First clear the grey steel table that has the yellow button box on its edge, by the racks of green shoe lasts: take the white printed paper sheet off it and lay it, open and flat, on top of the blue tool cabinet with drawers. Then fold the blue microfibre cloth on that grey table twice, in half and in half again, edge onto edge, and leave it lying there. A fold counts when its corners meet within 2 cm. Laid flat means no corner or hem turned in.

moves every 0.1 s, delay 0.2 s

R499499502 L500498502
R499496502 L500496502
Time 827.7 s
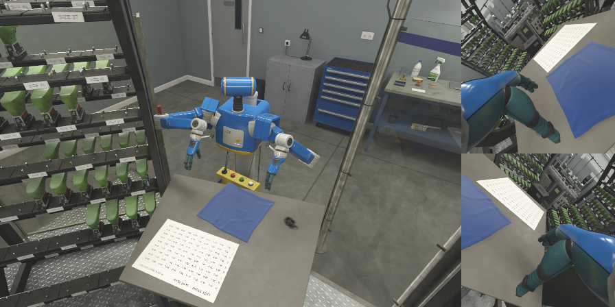C536 R447732543500600500456500410096t515488623i521606624m504606625e390701612 L553729500500600500544500590096t515512623i521394624m504394625e618733555

R499490502e500492500 L499490501e500491499
R500482501e500484499 L499481501e499483499
R500474501e500477499 L499474502e499476499
R500470502e501474499 L500469503e499473498
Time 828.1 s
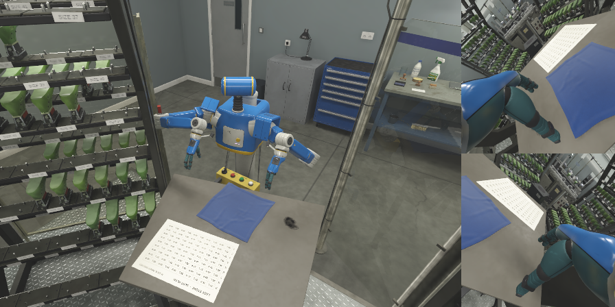C536 R446729543500600500456500410096t515488623i521606624m504606625e390700612 L553726500500600500544500590096t515512623i521394624m504394625e618732555

R499472502e500475500 L500472502e500474499
R499475502e500477500 L500475501e500476499
R499478501e500480500 L499478501e500479500
R500478501e500480499 L499478501e499480499
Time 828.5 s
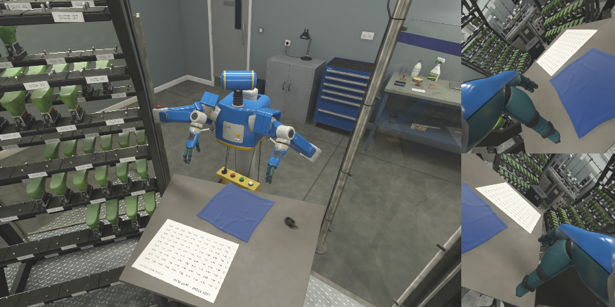C536 R447719543500600500456500410096t515488623i521606624m504606625e390690612 L553716500500600500544500590096t515512623i521394624m504394625e618722554

R500477501e500479499 L499477502e499478500
R500480502e500479500 L500480502e500480501
R499487502e499485501 L500486502e500486502
hold
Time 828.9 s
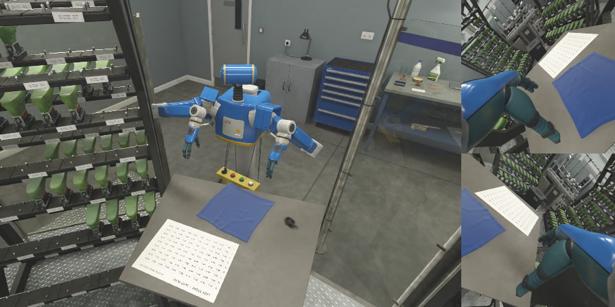C536 R447710543500600500456500410096t515488623i521606624m504606625e390682612 L553707500500600500544500590096t515512623i521394624m504394625e618714554

hold
hold
hold
R500498502
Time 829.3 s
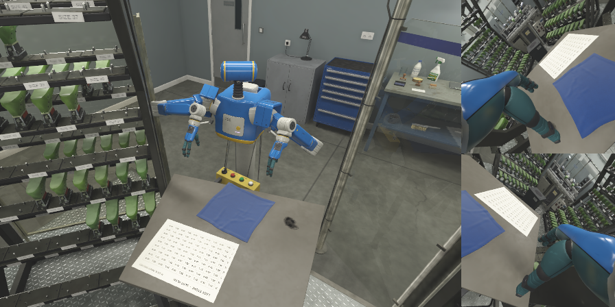C536 R446709543500600500456500410096t515488623i521606624m504606625e390678612 L553705500500600500544500590096t515512623i521394624m504394625e618710555

B500501500
B500508503
B500521508
B500536513
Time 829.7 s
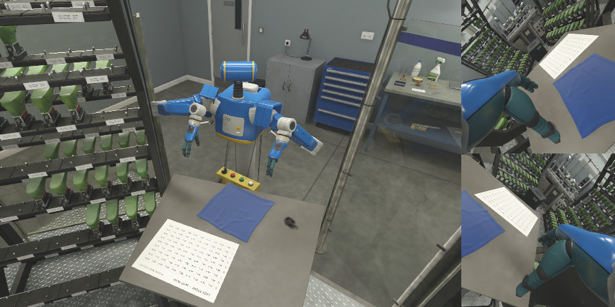C536 R447708543500600500456500410096t515488623i521606624m504606625e390678612 L554705500500600500544500590096t515512623i521394624m504394625e618710555

B500547517
B499556521
B499560523
B499559522
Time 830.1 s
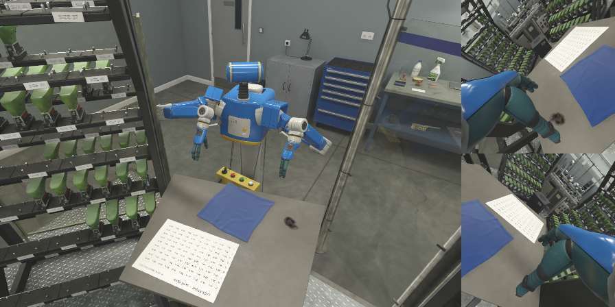C536 R469709531501600500460500408096t515488623i521606624m504606625e411678596 L578705494501600500540500592096t515512623i521394624m504394625e641711552

B500553520
B500545517
B500532513
B500518508
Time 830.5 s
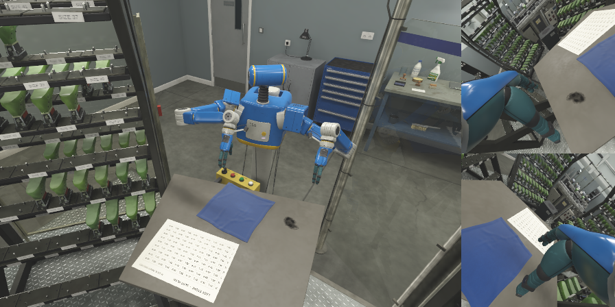C536 R498708519499600500465500406096t515488623i521606624m504606625e429678584 L609706487499600501535500594096t515512623i521394624m504394625e662710550

B504506503
B516503502
B532505503
B544508504
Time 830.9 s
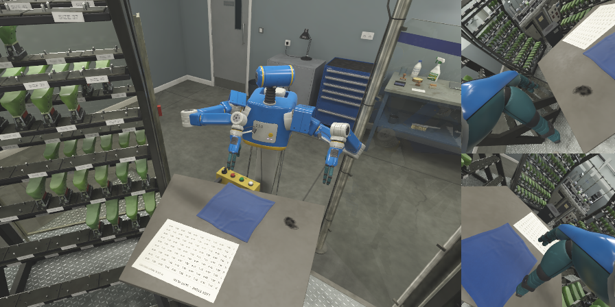C536 R504708515500600500467500406096t515488623i521606624m504606625e437678576 L615705486500600500533500594096t515512623i521394624m504394625e672709546

B550509504
B548509504
B539507504
B524504503
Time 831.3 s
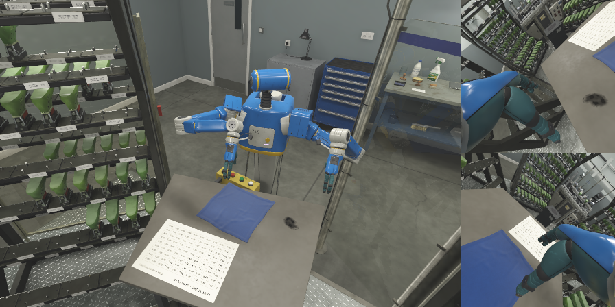C536 R501709495500600500468500405096t515488623i521606624m504606625e436678559 L613705467500600500532500595096t515512623i521394624m504394625e670710534

hold
hold
hold
hold
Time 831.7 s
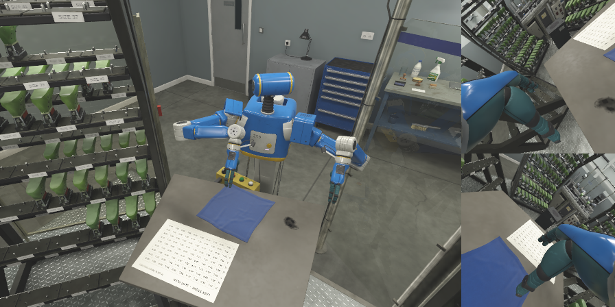C536 R502709486500600501469501405096t515488623i521606624m504606625e435678547 L614706458500600501531499595096t515512623i521394624m504394625e670710523

hold
hold
hold
hold
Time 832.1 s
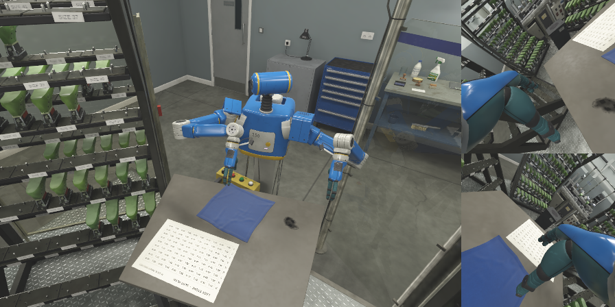C536 R501708487500600500469500405096t515488623i521606624m504606625e435678547 L613705460500600500531500595096t515512623i521394624m504394625e669710524

hold
hold
hold
B498500496
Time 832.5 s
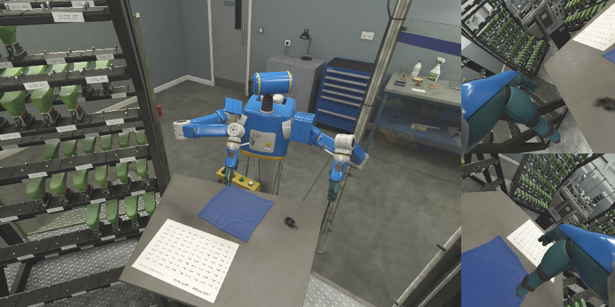C536 R502708487500600500469500405096t515488623i521606624m504606625e435678547 L614705460500600500531500595096t515512623i521394624m504394625e669710524

B492500482
B485500466
B480500456
B480499457
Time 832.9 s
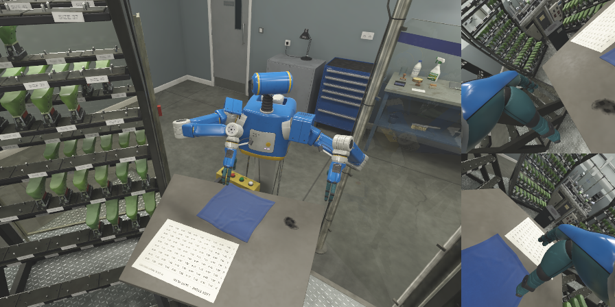C536 R498709490500600501466501406096t515488623i521606624m504606625e435678551 L609706459500600501534499594096t515512623i521394624m504394625e668710522

B486499470
hold
hold
hold
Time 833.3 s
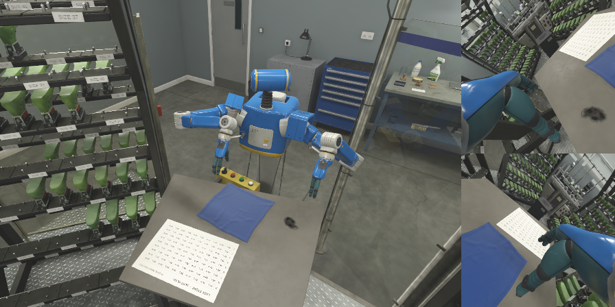C536 R489708506500600499456499410096t515488623i521606624m504606625e432678573 L596704464500600500544500590096t515512623i521394624m504394625e661710517

hold
hold
hold
hold
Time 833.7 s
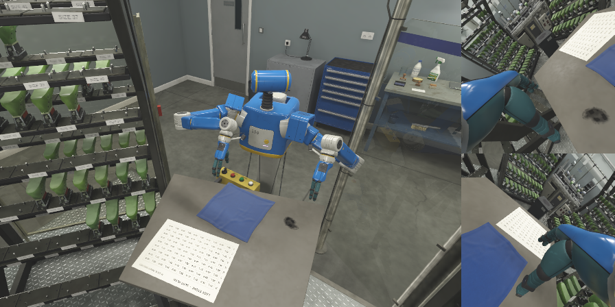C536 R489709503500600501456500410096t515488623i521606624m504606625e432678573 L596706461500600501544499590096t515512623i521394624m504394625e660710517

hold
hold
hold
hold
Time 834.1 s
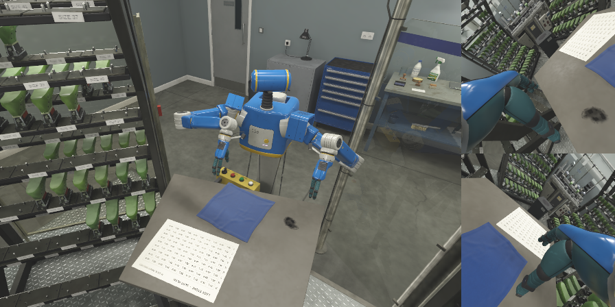C536 R489708504500600500456500410096t515488623i521606624m504606625e432678573 L596705462500600500544500590096t515512623i521394624m504394625e660710517

R496502499t500501500i500499500m500499500 L492502501t500499500i500501500m500501500e501492499
R491506496i500499500m500499500 L481506500i500501500m500501500e501486497
R483513491t500508502i500495502m500495500 L467513497t500493502i500505502m500505500e495487490
R478517486500499500500t500503501i500497501 L456518494500499500500t500497501i500503501e486496482
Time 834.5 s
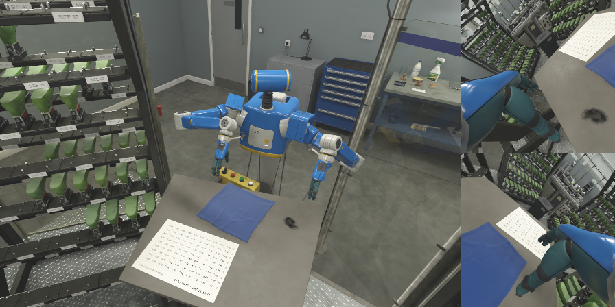C536 R488709503500600500456500410096t515489623i521605624m504606625e432678573 L594706461500600500544500590096t515511623i521395624m504394625e661709517

R474520483t500502501 L449521493e474503474
R474521482499499500500t500502500i500497500m500497500 L447521493t500499500i500502500m500501500e467510472
R474522483499499500500t500505501i500498501m500499500 L446522493499499501500t500495501i500503501m500501500e464514473
R474521484t500504500i500497500m500496500 L446522493t500496500i500504500m500505500
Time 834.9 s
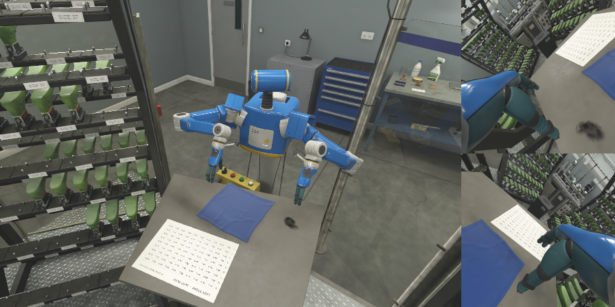C536 R479718496500600501457500410093t515493625i521600626m504601625e429683577 L575715458501600501543499590093t515507624i521399626m504399625e652707508

R474520484499499500500t500504501i500497500m500498500 L446523494499499500500t500493501i500505501m500503500
R475521483t500511502i500491501m500495500 L447522494500499500500t500498499i500501499m500504500
R475521482500499500500t500502499i500504498 L447523493t500499499i500502499m500503500
R475521483500499500500t500498498i500502497m500495500 L447522493499499501500t500498499m500505500
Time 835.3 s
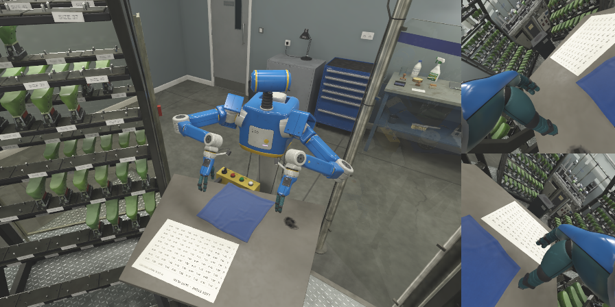C536 R470725490500600500458500409083t515498625i521594628m504598625e428687578 L556724456501600500542499591083t515501625i521404626m504402625e640711500

R475521483499499500500t500496498i500502497 L447523493t500499500m500501500
R475521484499499500500t500502500i500497498m500496500 L448522494499499501500t500493501i500504501m500503500
R475521483t500507501i500503500m500497500 L448522493t500497500i500504500m500504500
R475520483499499500500t500516500i500498501m500494500 L448522493499499500500t500493500i500504500m500502500
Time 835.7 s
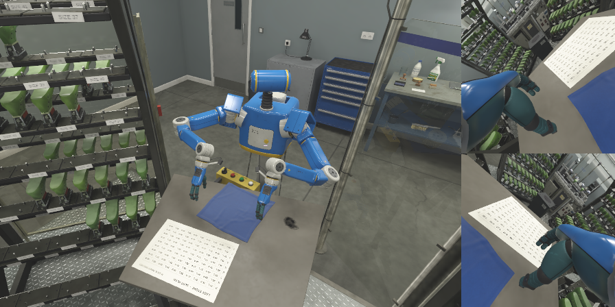C536 R458736482500600500460500409077t515500624i521591626m504592625e428692579 L532734452500600500540500592077t516498625i521407626m504406625e617718493

R475521483t500503500i500497500m500497500 L448523493t500498500m500504500
R475521483500499500500t500501499i500493499m500496500 L448523493500499501500t500496500i500502500
R476521483500499500500t500502500i500500499m500497500 L449523492500499501500t500487500i500509500m500506500
R477521482t500512499i500497500m500494499 L451523492t499497500i500504500m500505500
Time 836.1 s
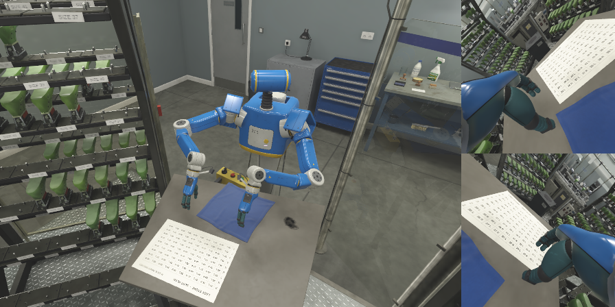C536 R449744475500600500461500408064t515509625i521589626m504588625e429695578 L513743449501600500539500592068t516493625i521411626m504410625e603720492

R478523482t500502500i500495500m500497500 L454525490499499501500t499500500i500504500m500505500
R480525481499499500500t500501500i500496500m500496500 L459526489t500497500i500503500
R484529481i500496500 L469530486t500498500i500504500m500504500
R488530481t500501500i500496500m500496500 L479531484t500494500i500504500
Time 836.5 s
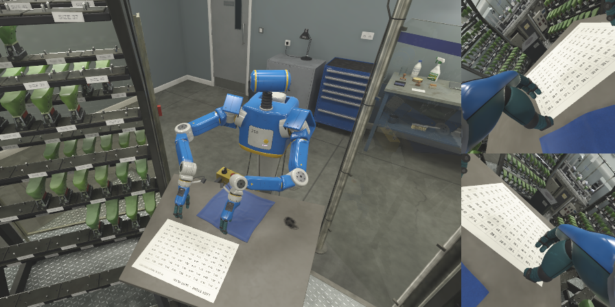C536 R439753468501600501461501408054t515515624i521584626m504583625e432699574 L493753446501600500538499592057t515488625i521417626m504416625e584720494

R493526484i500495500 L490528484t500499500m500504500
R496519489t500502500i500499500m500499500 L496520488t500493499i500505500
R499510495t500508499i500496499m500498499 L500511494t500501500i500501500
Rt500502500i500498500m500499500 Lt500502500
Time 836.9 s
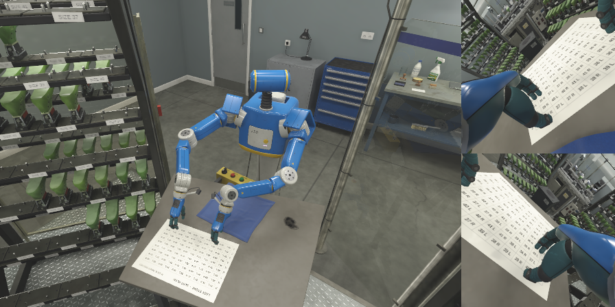C536 R434766460501600500462501407049t515515624i521580626m504579625e439706566 L485766439500600500538500592046t515483625i521422626m504421625e571720498

Rt500498500 L502499501
hold
Rm500501500
hold
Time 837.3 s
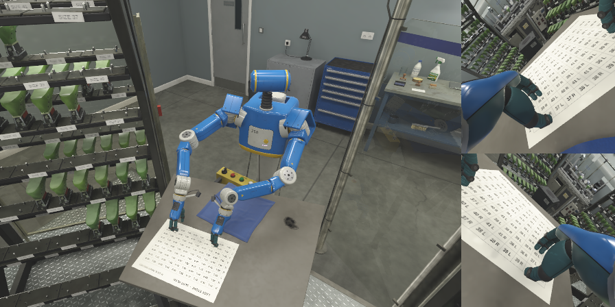C536 R434767460500600500462500407046t515517624i521578626m504578625e439706565 L485767439500600500538500592047t515484625i521422626m504422625e570721499

hold
R502496501 L503497501
hold
L502497501
R502498501
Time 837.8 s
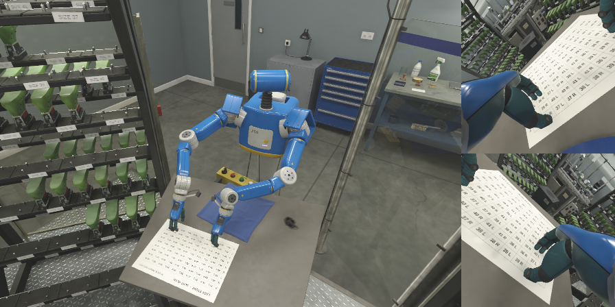C536 R434767459501600500462500407048t515515624i521578626m504579625e439706566 L485767439500600500538500592047t515484625i521422626m504422625e571721499

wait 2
R500506501 L500505501
R499513502 L499513501
R499519502 L499520501
R499519501 L498520501
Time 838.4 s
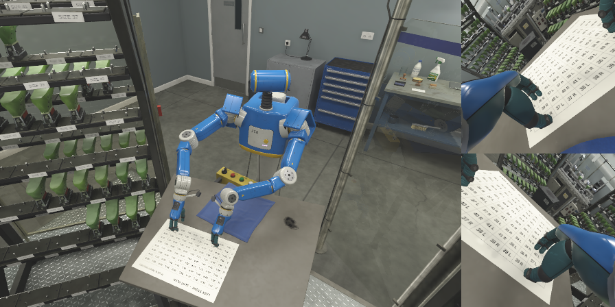C536 R434768460500600500462500407048t515515624i521578626m504579625e440707565 L485768439500600500538500592047t515484625i521422626m504422625e570721499

R499517501 L500517501
R501512501 L501512501
R501506501
Ri501501500 L502503501
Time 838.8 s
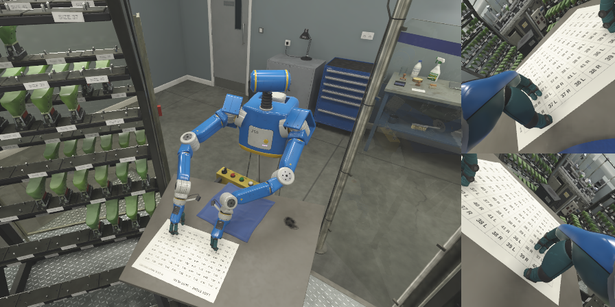C536 R433775460501600500462500407048t515515624i521578626m504579625e441710565 L484775439500600500538500592047t515484625i521422626m504422625e568723501

hold
hold
Lt500502500
hold
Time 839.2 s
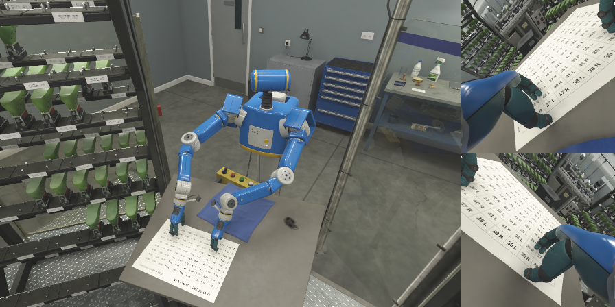C536 R433776460500600499462500407048t515516624i521578625m504579625e441711564 L484776439499600500538501592047t515484624i521422626m504422625e568723501

R501503501
R501502501m500500501
Rt500504500i500497500m500499500 L501502500t500496500i500503500m500501500
Rt501515498i500490499m500496499 Lt501487498i500509499m500504499
Rt502525495i499484497m500492498 Lt502478495i500514497m500507498
Rt502524494i499484496m500491498 Lt502478495i500515497m500508498
Rt501520494i500485497m500490499 Lt501480494i500515496m500509498
Rt500511497m500493500 L503500501t500486496i500511497m500508499
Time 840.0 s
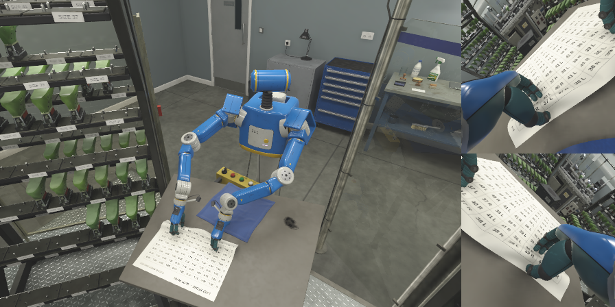C536 R433776460501600499462500407029t516529623i521570624m504574624e441711565 L484776439499600500538501592030t516473623i521429625m504426624e568723501

Rt500509497i500492498m500493499 Lt500489497i500509498m500507500
R500499502t500508498i499492498m500493499 Lt500492498i499508499m500506500
Rt500509497i499490497m500493499 L502498500t500491497i499509498m500506499
R500498501t500510496i500489496 Lt501489496i499511497m500506499
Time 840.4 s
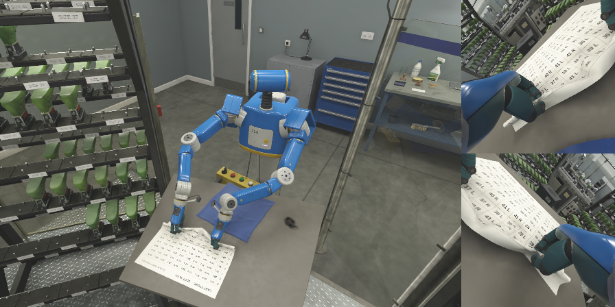C536 R433776460501600500462500407001t517545618i521558622m504564623e441711565 L484777439500600500538500592001t517455618i521442622m505436622e568724501

Rt501512495i500487496m500495499 L502498500t501488495i500512496m500505499
R500497501m500495499 L502497500t501487495i500513495m500505499
Rt500513495i499487495m500494499 L502497500t501486494i499514495m500505499
R500497501t500514494i499486494 L502497500i499514495m500505499
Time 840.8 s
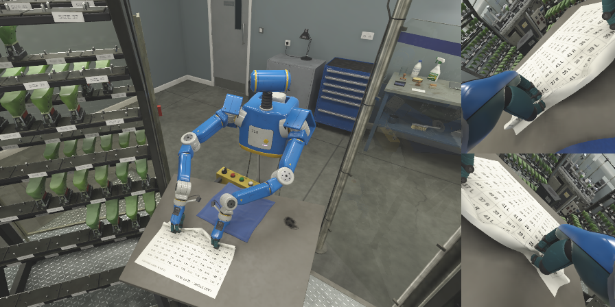C536 R433776460501600500462500407000t518545619i521558623m504560623e441711565 L484776439500600500538500592000t517455620i521442623m504441623e568724501

R500497501t501515494i499485494m500494498 Lt501485494i499515495m500505499
Li499515494m500505498
Rt501515493m500494498 Lt501484493i499516494m500506498
Rt501516493i499484494m500493498 Lt501483492
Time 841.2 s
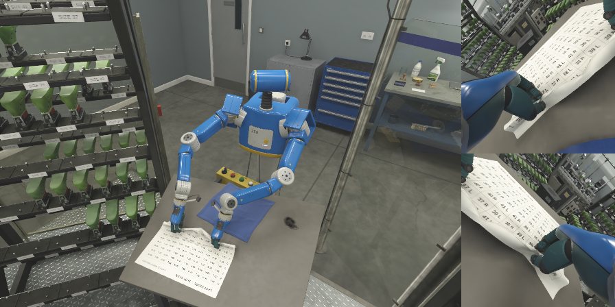C536 R433776460501600500462500407000t518545620i521558624m504558624e441710565 L484776439500600500538500592000t517455621i521443624m504443623e568723501

Li500517493m500506498
Ri499483493 Li499517493m500506498
Rt501518492m501493497 Lt501482492
Ri498482493
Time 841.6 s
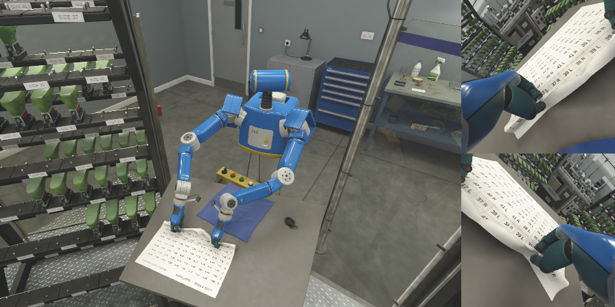C536 R433776460501600500462500407000t518545621i521557625m504557624e441710565 L484776439500600500538500592000t517455621i521443625m504445623e568723501

Li499518492m501506497
Rm500493497 L501499501t502481491
Rt501519491i499481492 Li500519492
hold
